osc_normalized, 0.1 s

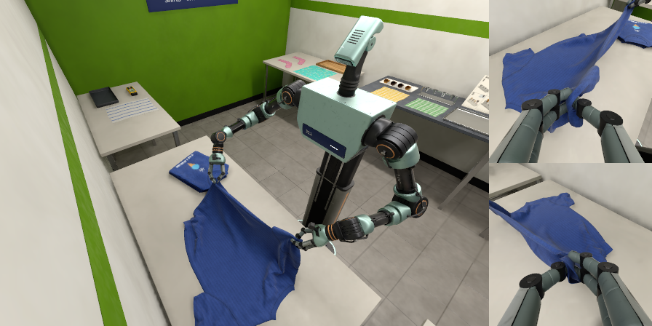R 492 -330 1026, 47 57 -67, 77 -64 0, 0, tips 0 -5 146, 12 5 148, -12 4 146. L 396 169 1022, 48 -57 -67, -76 -65 0, 0, tips 0 7 146, 12 -6 148, -12 -6 147. Base. Camera 855 438 1895, -44 -61 -67, -81 59 0

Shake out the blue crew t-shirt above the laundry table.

[-0.038, -0.012, -0.034, -0.017, 0.011, 0.011, 0.99, 0.000, 0.000, 0.000, 0.000, 0.000, 0.000, 0.000, 0.000, 0.000, -0.049, -0.016, -0.032, 0.009, 0.012, -0.008, 1.00, 0.000, 0.000, 0.000, 0.000, 0.000, 0.000, 0.000, 0.000, 0.000, 0.000, 0.000, 0.000]
